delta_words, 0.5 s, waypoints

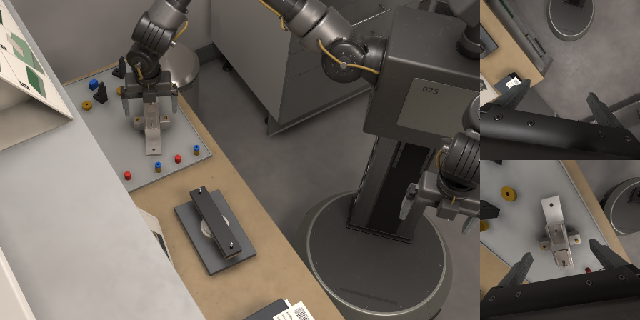R -159 1422 1143, 0 100 0, 99 0 12, 110. L 435 1160 680, 0 100 0, 97 0 -25, 110. Base. Camera 1502, 4 82 57, 100 -5 0

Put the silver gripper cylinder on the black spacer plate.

R down 52 L left 1 B500500500
